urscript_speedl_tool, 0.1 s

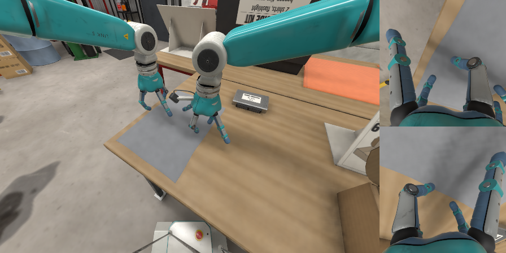R 45 308 280, 0 100 0, 74 0 67, 45, tips 0 -29 123, 95 0 110, 0 29 123, -93 0 111. L -131 308 392, 0 100 -1, 74 1 67, 45, tips 0 29 123, 89 0 114, 0 -29 123, -94 0 110. Base. Head 0 48. Camera 1149, 0 74 67, 100 0 0

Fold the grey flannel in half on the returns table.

speedl(in_tool([-0.002, 0.003, 0.097, 0.00, 0.00, 0.00]), a=5) # right
rq_move(166) # right
set_thumb([0.000, 0.000, 0.000]) # right
set_index([0.000, 0.000, 0.000]) # right
set_middle([0.000, 0.000, 0.000]) # right
set_ring([0.000, 0.000, 0.000]) # right
speedl(in_tool([-0.001, -0.008, 0.095, 0.00, 0.01, 0.03]), a=5) # left
rq_move(164) # left
set_thumb([0.000, 0.000, 0.000]) # left
set_index([0.000, 0.000, 0.000]) # left
set_middle([0.000, 0.000, 0.000]) # left
set_ring([0.000, 0.000, 0.000]) # left
set_base([0.000, 0.000, 0.00])
set_head([0.00, 0.00])
